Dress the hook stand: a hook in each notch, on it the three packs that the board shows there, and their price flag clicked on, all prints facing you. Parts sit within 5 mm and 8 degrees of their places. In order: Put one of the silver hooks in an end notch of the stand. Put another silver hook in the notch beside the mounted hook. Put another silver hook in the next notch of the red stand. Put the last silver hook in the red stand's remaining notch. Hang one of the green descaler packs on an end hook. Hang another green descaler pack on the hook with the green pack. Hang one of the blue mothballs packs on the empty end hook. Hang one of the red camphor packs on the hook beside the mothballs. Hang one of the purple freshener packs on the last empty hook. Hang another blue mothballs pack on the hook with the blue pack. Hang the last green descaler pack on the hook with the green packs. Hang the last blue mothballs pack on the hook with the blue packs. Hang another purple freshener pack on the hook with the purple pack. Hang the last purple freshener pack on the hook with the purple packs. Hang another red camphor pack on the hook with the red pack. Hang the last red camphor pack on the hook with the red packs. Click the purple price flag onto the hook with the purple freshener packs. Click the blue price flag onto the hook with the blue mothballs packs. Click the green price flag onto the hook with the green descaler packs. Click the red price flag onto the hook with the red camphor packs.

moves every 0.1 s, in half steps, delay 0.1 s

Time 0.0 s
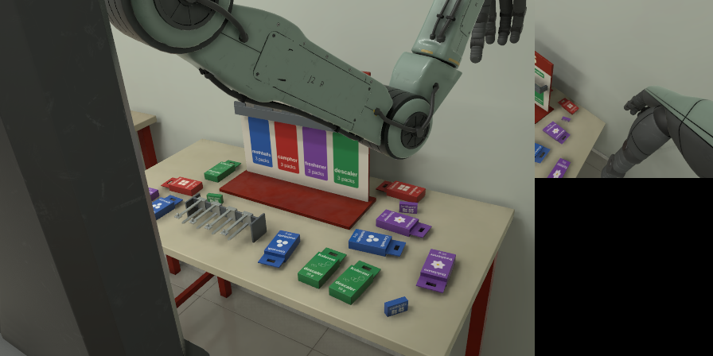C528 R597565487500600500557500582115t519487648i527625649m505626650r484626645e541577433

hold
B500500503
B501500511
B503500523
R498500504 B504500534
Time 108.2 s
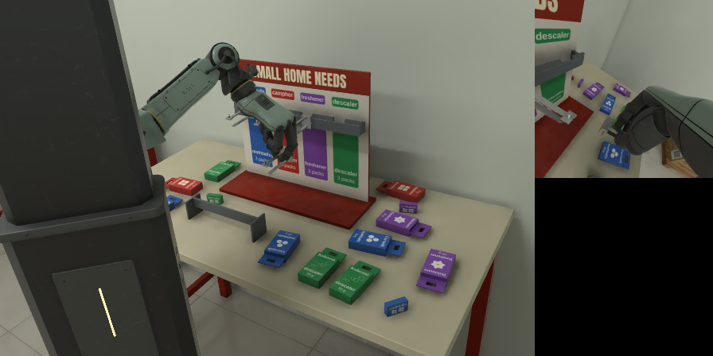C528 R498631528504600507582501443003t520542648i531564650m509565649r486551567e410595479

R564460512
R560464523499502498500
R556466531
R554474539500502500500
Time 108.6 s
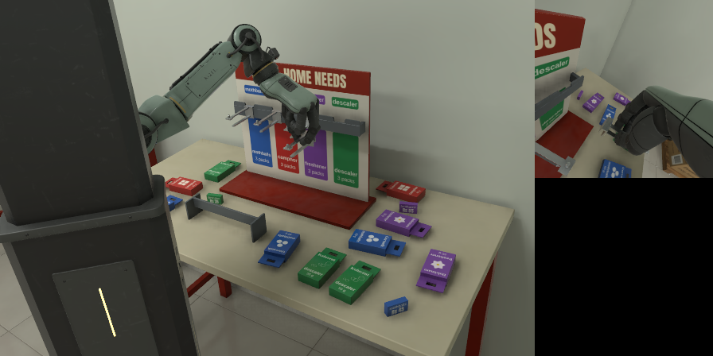C528 R514621532504600507582500442003t520542648i531564650m509565649r486551567e424592491

R555482547500504500500t502512496i498493497m499494497
R553486551499504498500
R548488551499504498500
R537490542500504500500
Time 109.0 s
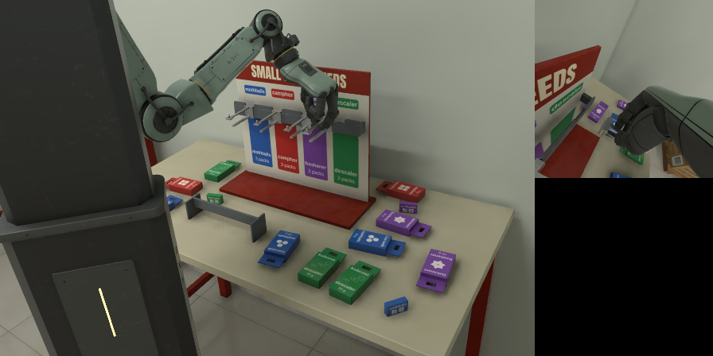C528 R524617541504600506580500440003t520542648i531564650m508564649r486551567e434588499

R526490531
R514494515
hold
R499498498
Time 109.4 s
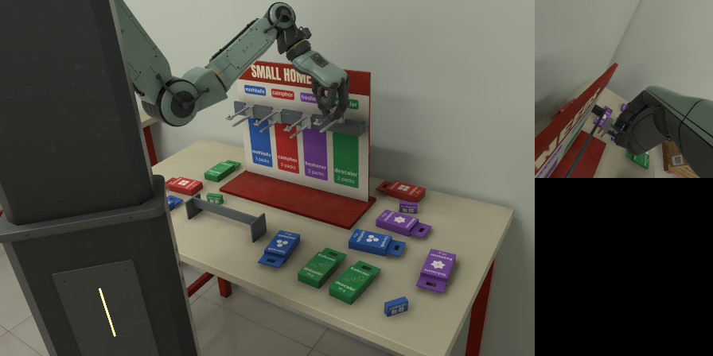C528 R531616548504600505579500439003t520542648i530564650m508564649r486551567e440584506

hold
hold
hold
hold
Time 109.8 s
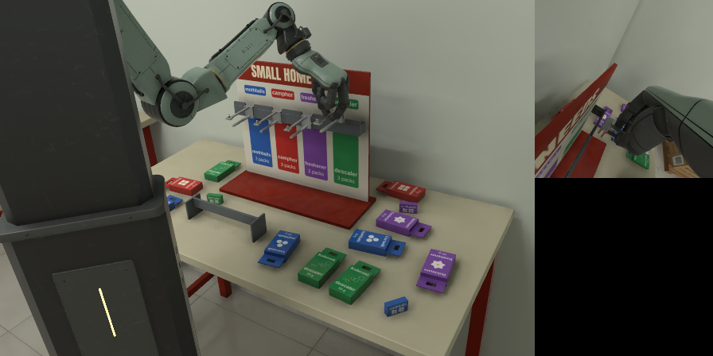C528 R531616548504600506579500439003t520542648i530564650m508564649r486551567e440584505

hold
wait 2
R501498504501498502500
R499498508500498503500
R497498510501498504500
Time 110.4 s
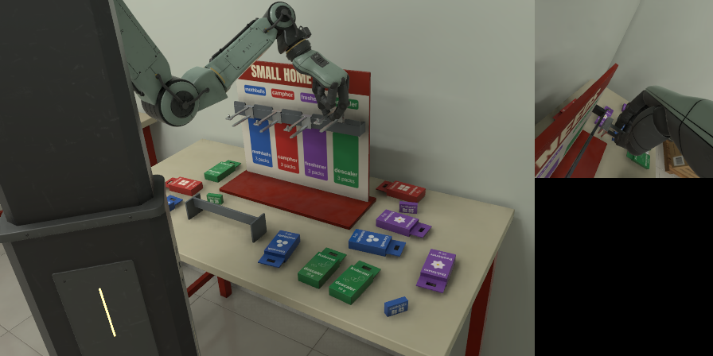C528 R531616549504600506580501440003t520542648i530564650m508564649r486551567e440584505

R500500510
R504502509
R506504508500498500500t501512497i499494498
R505506506
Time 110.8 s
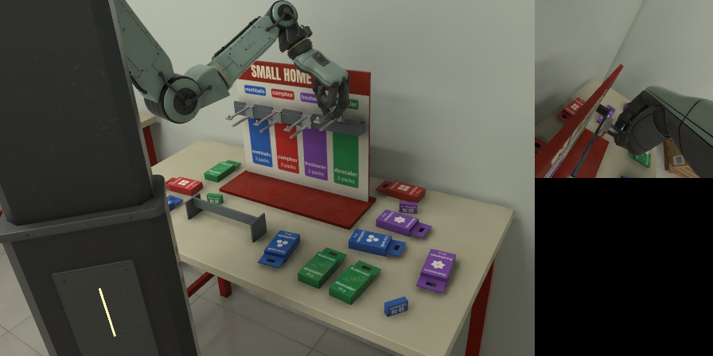C528 R531616551502600507580503440003t520542648i531564650m508564649r486551567e442583507

R502510503
R501508502
hold
hold
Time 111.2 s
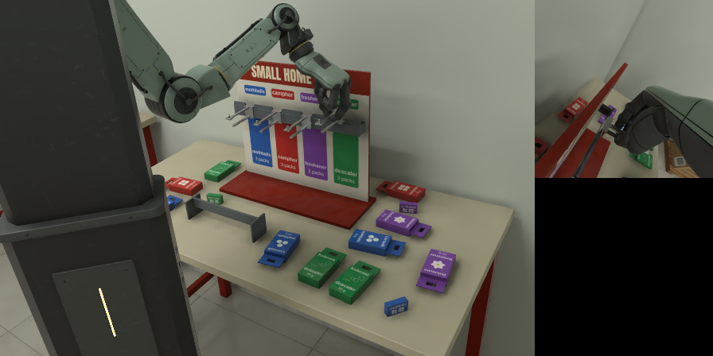C528 R532618551502600507581503441003t520542649i531564650m508564649r486551567e442583507

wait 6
R500500500
R500502503
R500506503
R498510501
R497510500
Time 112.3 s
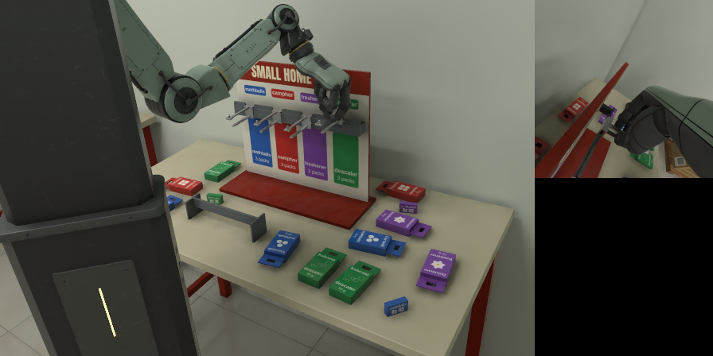C528 R532619552502600507581502441003t520542649i531564650m508564649r486551567e442583507

R499510498
R499510498
R500510500
R500512500
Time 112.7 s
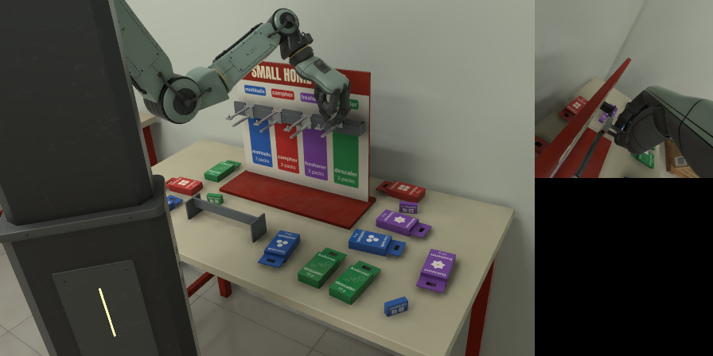C528 R531621552502600507581503441003t520542649i531564650m508564649r486551567e441584507

R499512498
R497510500
R497510500
R497512500
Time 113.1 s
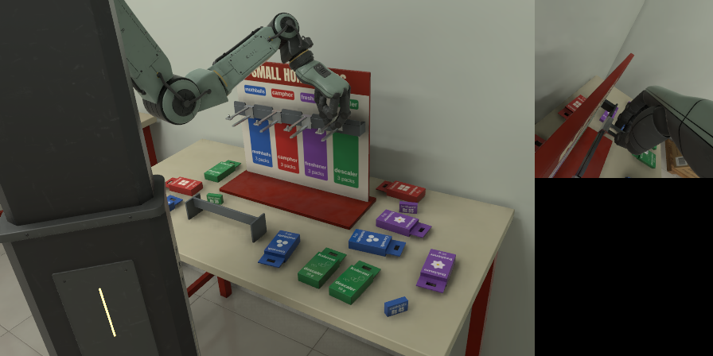C528 R532623552502600507581502441003t520542649i531564650m508565649r486551567e441584506

R497512500
Rm500498500
Ri499496498
hold
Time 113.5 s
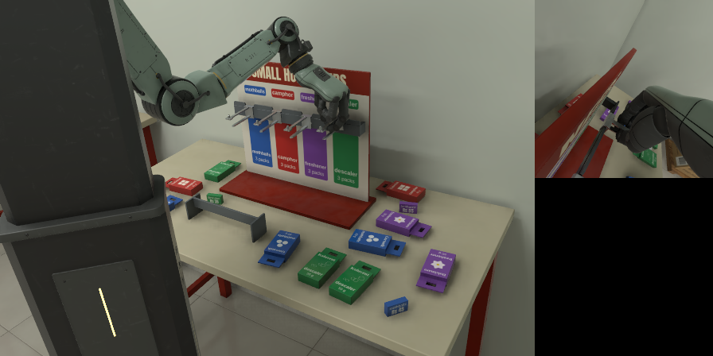C528 R531625552502600507581503441000t520548647i530562649m508560647r486551567e440584506

hold
Ri499496499
hold
Rt500506498
Rm499498499
hold
R500500500t500504499i499497499
R500502500t500501500i500499500m501500500
R500502500t500499500i500501500m501501500
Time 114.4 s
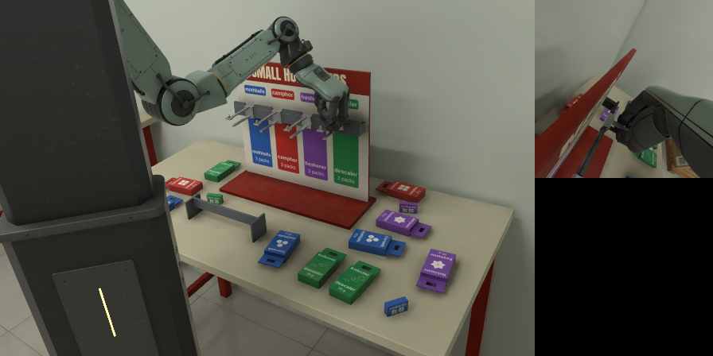C528 R531625552502600507581503441000t520548647i530561649m507559648r486551567e440584506

hold
Rt500499500i500501500m500502500
Ri500502500m500502500
Rt500496500i500504500m500504501
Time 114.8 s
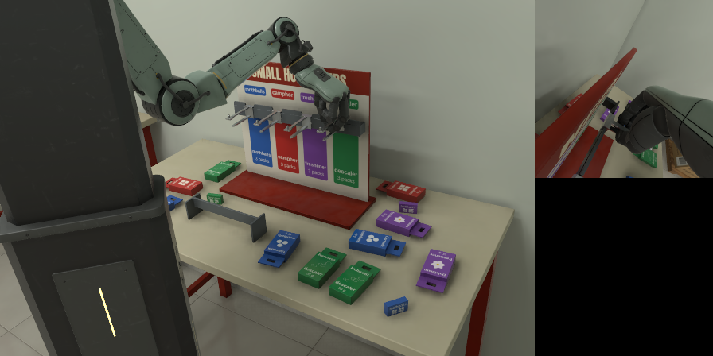C528 R531626552502600507581503441000t520546647i530563649m508561648r486551567e440584506

Rt500490500i501512500m500511501r500498504
Rt500487501i500515500m500515501r500499506
Rt500487501i500514500m500517501r500499508
Rm500511501r500499507
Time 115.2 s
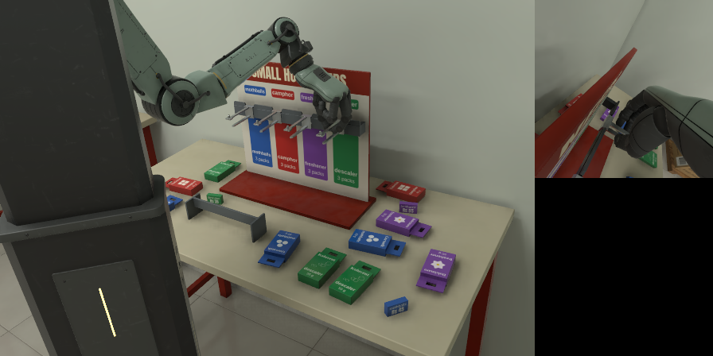C528 R531626552502600507581503441017t520537648i531574649m508572649r487550571e440584506

Rt500497501i500503501m500504501r500499505
Rr500499503
Rt500501500
Rr500500501
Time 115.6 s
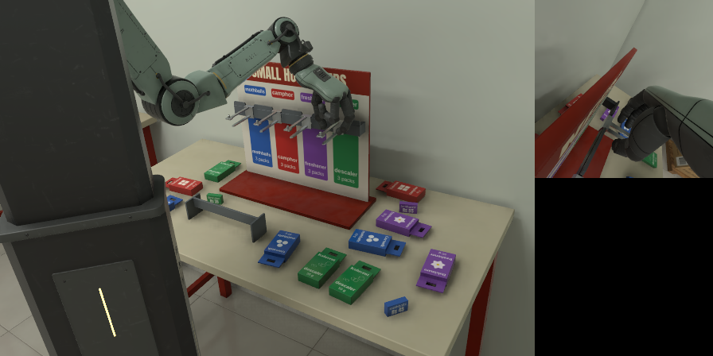C528 R531626552502600507581503441033t520530649i531582650m508582650r487549579e440584506

R499492498r500500501
R499474496
R497470480
R493478458
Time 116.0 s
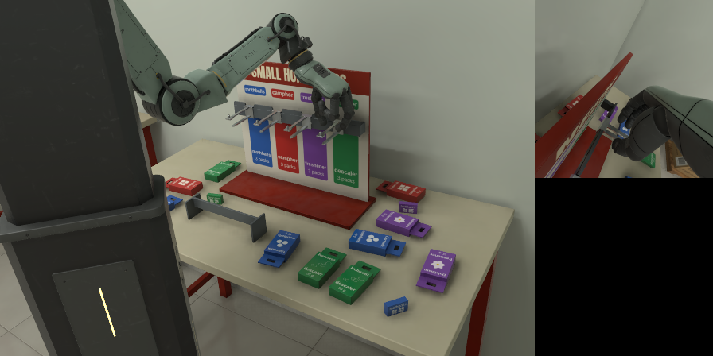C528 R531622551502600507581502441032t520531649i531582650m508582650r487548580e440584506

R492490456
R496496478
hold
hold
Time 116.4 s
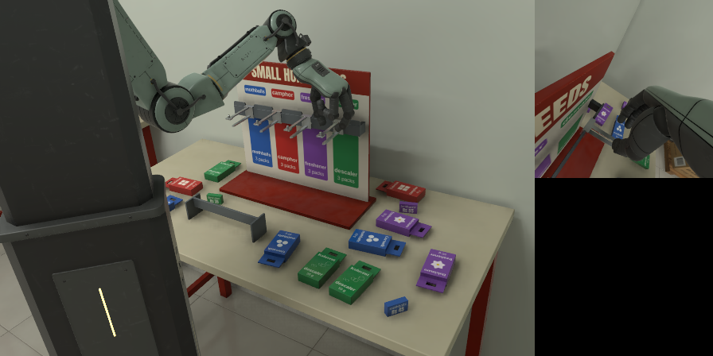C528 R530620544502600507581503441032t520531649i531582650m508582650r487548580e438586502

hold
hold
R496502465t500497500i500503500m500503500
R493506433t500493500i500506500m500507500
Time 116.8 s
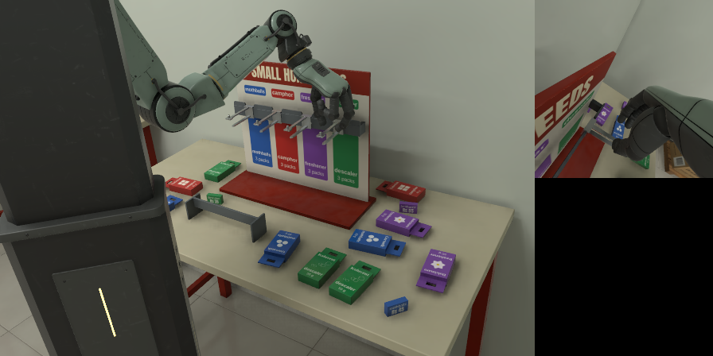C528 R530620544502600507581502441032t520530649i531582650m508582650r487548580e438586502

R489514421t500491500i500509500m500510500
R490520423498502501500t500489500i500510500m500510500
R494538425t497489500i500511500m500510500
R501542432497502500500t499489500i500510500m500510500
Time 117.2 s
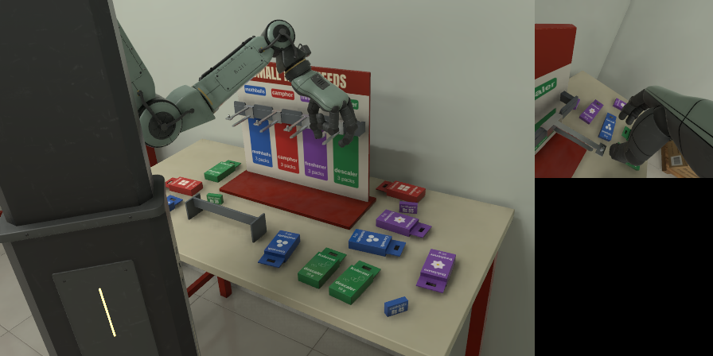C528 R528624526501600507580503440056t520519649i531593650m508594650r487548580e432590493

R504546432t500494500
R504550432497502500500
R504552432496504501500
R505550434
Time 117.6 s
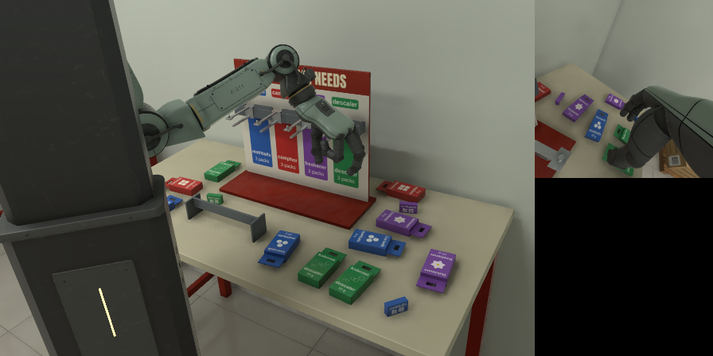C528 R529635511501600505579503439072t520511649i531601650m508602650r487548580e426592486

R507552432497504500500
R507552430
R506552428497502500500
R506552431496504498500
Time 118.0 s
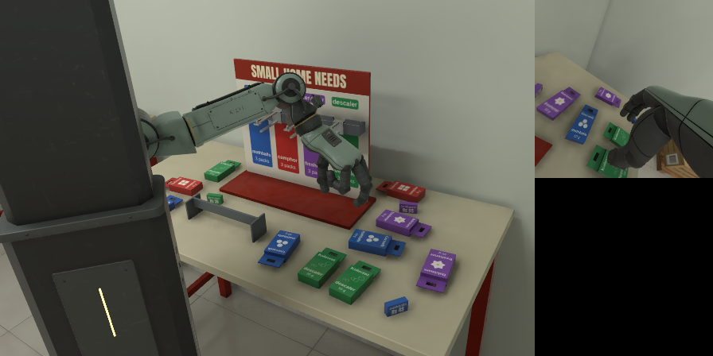C528 R530646495500600504578502437072t520511649i531601650m508602650r487548580e423593482

R504552432496504498500
R504554432
R503554433497502500500
R502550436497504500500
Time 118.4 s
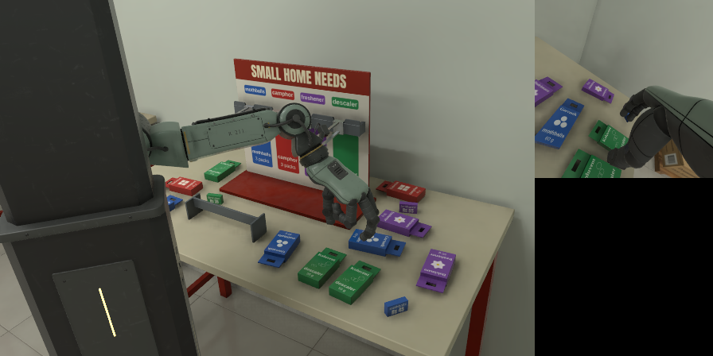C528 R531658480500600502577501436072t520511649i531601650m508602650r487549580e421594479

R502540449
R502530463497502500500
R501516482
hold
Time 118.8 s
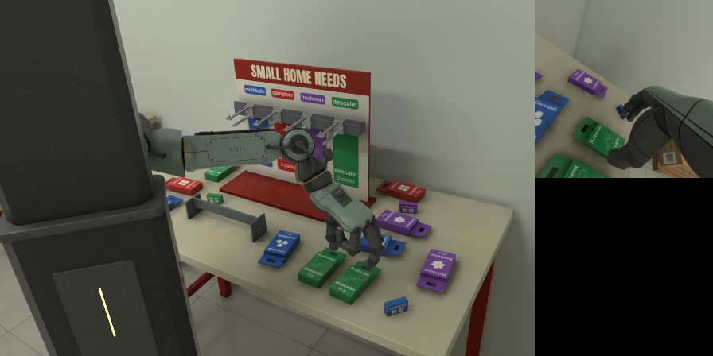C528 R531667470499600501575501434072t520511649i531601650m508602650r487549580e422594477

hold
R500500500
R500510500e500510500
R500524500e500524500
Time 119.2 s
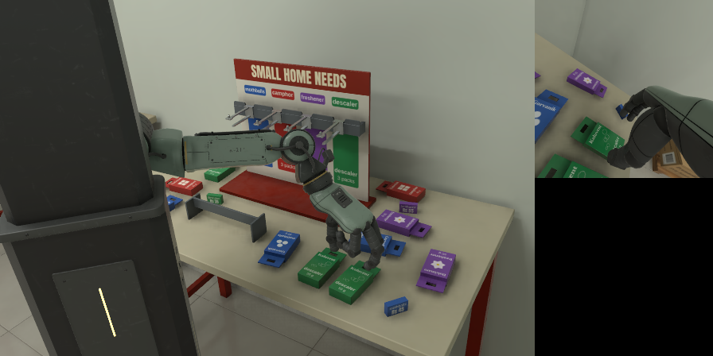C528 R531667470500600500575500434072t520511649i531601650m508602650r487548580e422594477

R500530500e500532500
R500526500e500528500
hold
R500502500
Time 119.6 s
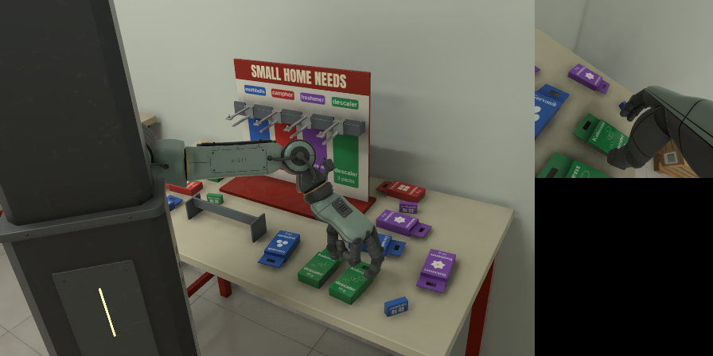C528 R531673470500600500575500434072t520511649i531601650m508602650r487549580e422599477

hold
hold
hold
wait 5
R500504500
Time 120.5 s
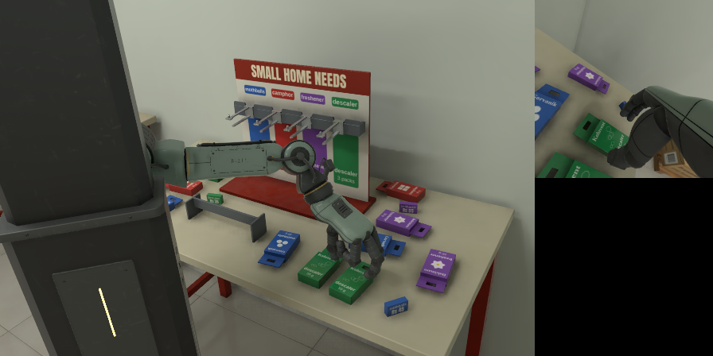C528 R531673470500600500575500434072t520511649i531601650m508602650r487549580e422600477

R500510500
R500512500
R500512500
R500510500
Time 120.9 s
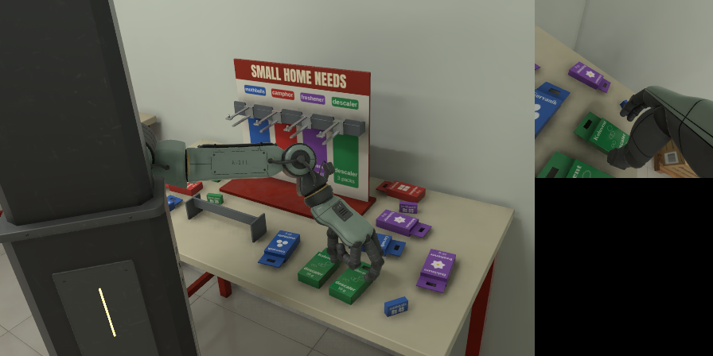C528 R531675470499600500575500434072t520511649i531601650m508602650r487548580e422600477

R500510500
R500510500
R500510500
R500512500499498498500
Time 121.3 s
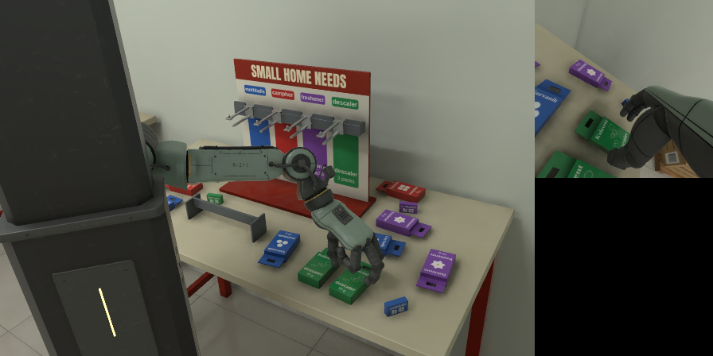C528 R531677470500600500575500434072t520511649i531601650m508602650r487549580e423599477

R500512500
R497510500
R499510498
R500512500
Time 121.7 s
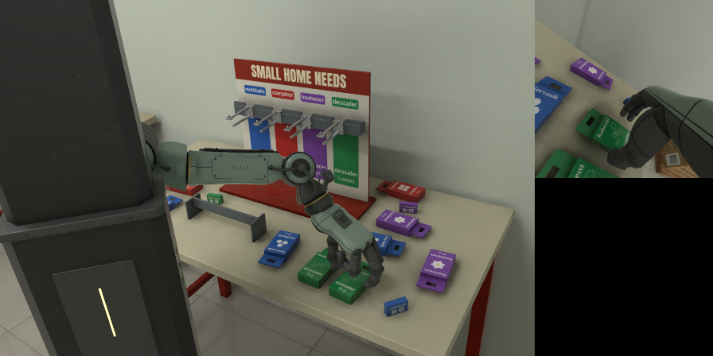C528 R531680470500600500576500435072t520511649i531601650m508602650r487549580e423599477

R500510500
R500510500
R500512500
R498512501
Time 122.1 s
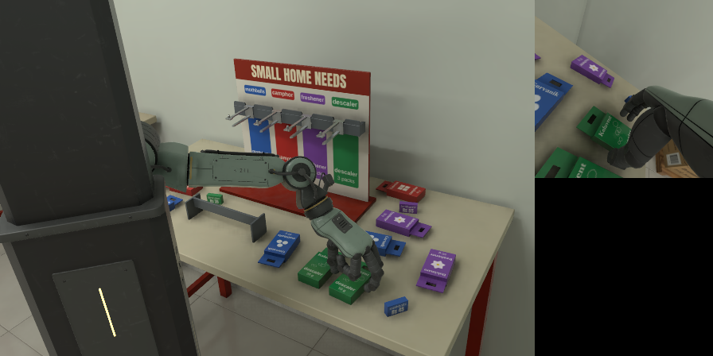C528 R531683469500600500576500435072t520511649i531601650m508602650r487548580e424599477

R498510501
R500510500
R500510500
R500510500
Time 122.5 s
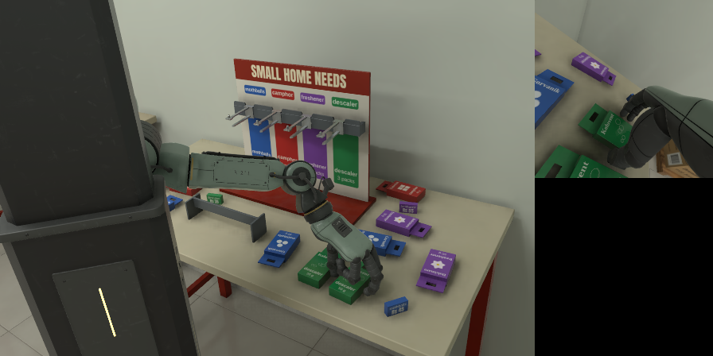C528 R531685470500600500576500435072t520511649i531601650m508602650r487548580e425599477

R500510500502498499500
R500510500
R499510498500500500500
hold
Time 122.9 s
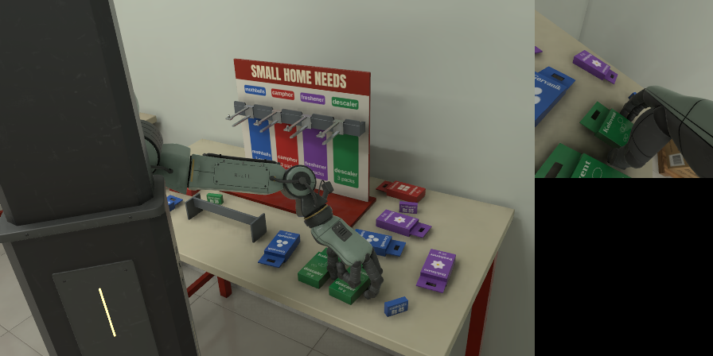C528 R531687470500600500576500436072t520511649i531601650m508602650r487548580e425599477

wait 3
Rt500503500i500499500m500498500
Rt500506500i500496500m500495500
hold
Ri500496500m500495500
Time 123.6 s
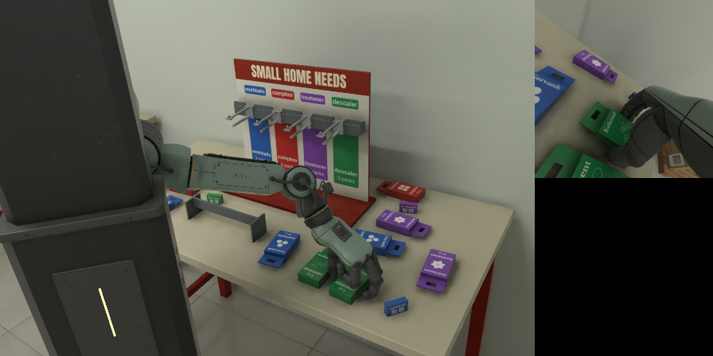C528 R531688470501600500576500435066t520514649i531599650m508598650r487548580e425599477

Rt500504500i500495500m500495500
Ri500495500m500495500
Rt500504500i500495500m500495500
Rt500504500i500494500m500495500
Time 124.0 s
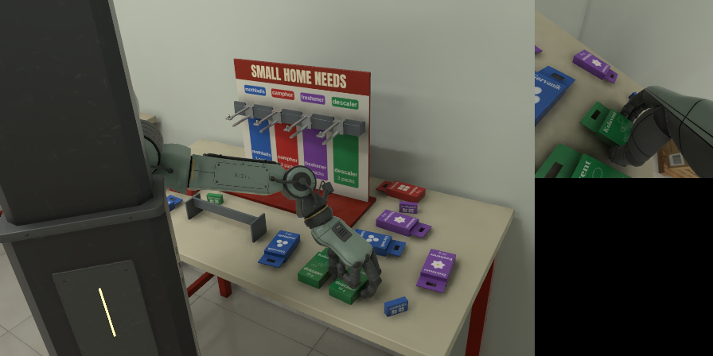C528 R531688470500600500576500435058t520516649i531593650m508593650r487549580e425599477

Rt499500500i500494500m500499500
Rt500503500i500498500m500499500
Rt500510499i500497499m500497499r500500498
Rt501516498i499495498m500494498r500500496
R500500500t501517498i499493499m500493498
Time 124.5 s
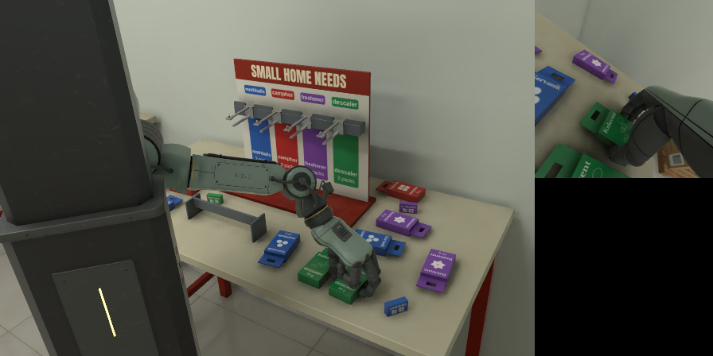C528 R531688470500600500576500435054t519517649i531590650m508590650r487549579e425599477

R500484497t501517498i499491499m500492498r500500496
R500466497r500500497
R500448500500500497500r500500497
R496438505504498495500r500501497
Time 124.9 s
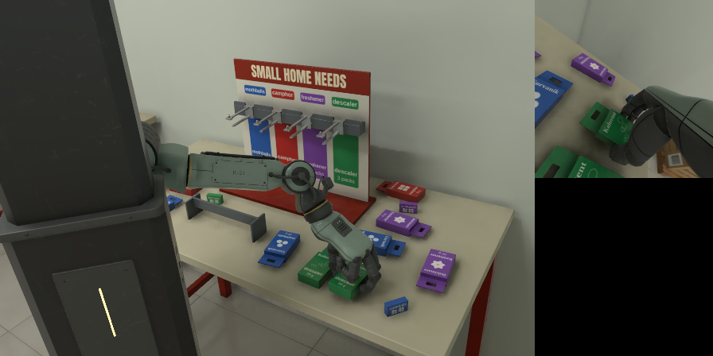C528 R531683469501600500576500435052t519518649i530589650m509590649r487549574e424599477

R492444513507498490500
R492458519511498484500r500501497
R488476524514496482500
R488486527517496480500r500501497
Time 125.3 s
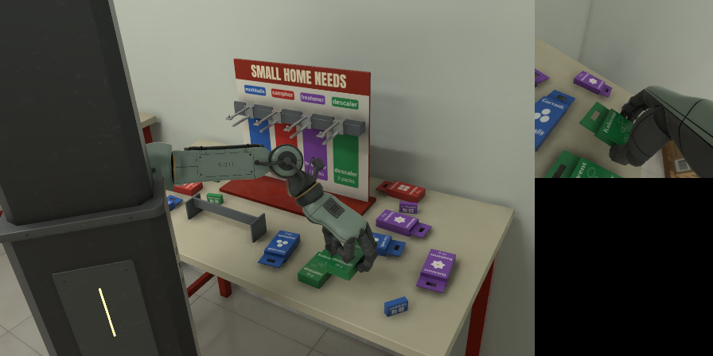C528 R530672473510599507577496437052t519518649i530589650m509590649r487550570e415600476

R488488531520496477500
R490488533520496477500
R490488533520496477500
R488488534522496479500
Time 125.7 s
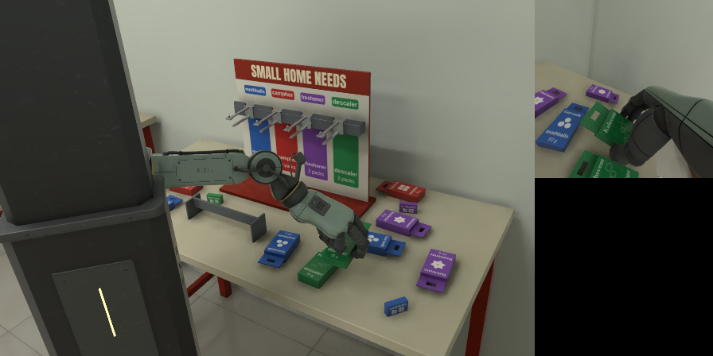C528 R528669480526594521578492438052t519518649i530589650m509590649r487551568e404601475

R485488534524496479500
R485488534524496479500
R487488532523496480500
R487488532523498480500
